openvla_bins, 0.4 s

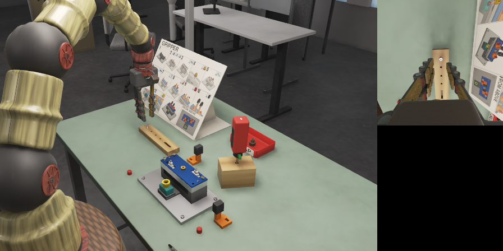R -159 -47 1348, 0 87 49, 80 -30 51, 30. Camera 735, 0 -86 -51

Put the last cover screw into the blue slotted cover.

125 138 139 129 130 128 58
